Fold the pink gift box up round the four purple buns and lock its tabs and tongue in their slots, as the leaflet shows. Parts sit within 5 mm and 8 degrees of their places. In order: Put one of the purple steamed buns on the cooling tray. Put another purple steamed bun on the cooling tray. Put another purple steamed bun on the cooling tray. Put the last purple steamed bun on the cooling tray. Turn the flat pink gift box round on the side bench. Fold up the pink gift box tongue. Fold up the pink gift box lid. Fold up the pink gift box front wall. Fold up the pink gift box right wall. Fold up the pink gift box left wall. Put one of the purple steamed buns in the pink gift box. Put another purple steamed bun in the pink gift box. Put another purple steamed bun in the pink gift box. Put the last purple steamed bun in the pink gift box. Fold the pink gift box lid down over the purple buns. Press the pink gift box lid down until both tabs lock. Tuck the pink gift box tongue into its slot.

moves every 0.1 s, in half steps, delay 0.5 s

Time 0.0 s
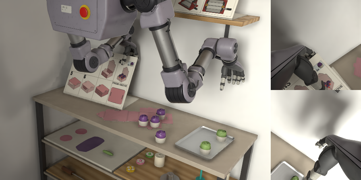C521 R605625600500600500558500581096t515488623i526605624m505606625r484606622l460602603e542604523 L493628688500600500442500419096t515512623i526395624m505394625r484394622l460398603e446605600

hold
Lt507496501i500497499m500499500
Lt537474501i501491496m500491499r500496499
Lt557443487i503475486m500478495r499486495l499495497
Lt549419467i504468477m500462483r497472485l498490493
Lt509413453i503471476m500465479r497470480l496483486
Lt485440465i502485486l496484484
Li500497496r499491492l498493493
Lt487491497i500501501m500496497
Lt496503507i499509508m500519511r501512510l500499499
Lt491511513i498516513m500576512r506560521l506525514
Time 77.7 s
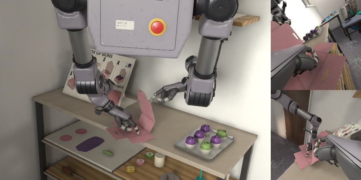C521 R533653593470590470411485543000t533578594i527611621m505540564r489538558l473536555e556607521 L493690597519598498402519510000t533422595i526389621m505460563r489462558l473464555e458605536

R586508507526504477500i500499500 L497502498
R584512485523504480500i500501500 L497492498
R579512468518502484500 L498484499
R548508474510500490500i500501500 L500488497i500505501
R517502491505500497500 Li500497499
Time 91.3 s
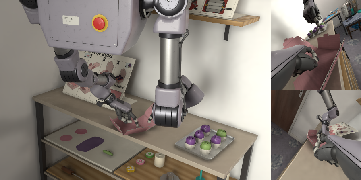C521 R533669576492599510420488559000t533578594i526610622m505540564r489538558l473536555e528610487 L492688612517598498402517510000t533422595i526391622m505460563r489462558l473464555e441601554

R461506517498482503500
R485502506
R500500500 L501502498
hold
hold
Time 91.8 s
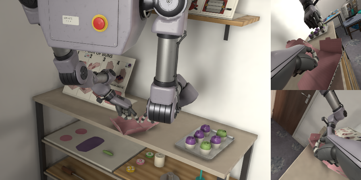C521 R524670580488599508412486545000t533578594i526610622m505540564r489538558l473536555e523610496 L492683612517598498402517510000t533422595i526389621m505460563r489462558l473464555e441602550

hold
R503502500
hold
hold
hold
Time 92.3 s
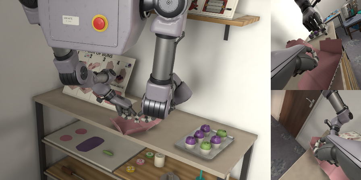C521 R519671582486599506409485538000t533578594i526610622m505540564r489538558l473536555e520609502 L492683612517598498402517510000t533422595i526390621m505460563r489462558l473464555e441602550

B501504496
B504516485
B509531471
B513543460
B514547457
B513544459
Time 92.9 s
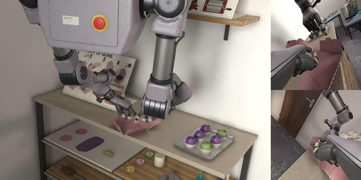C521 R519671583486599506409485538000t533578594i526610622m505540564r489538558l473536555e520610502 L492682612517598498402517510000t533422595i526390621m505460563r489462558l473464555e441602550

B510532470
R505500497 B505517483
hold
hold
hold
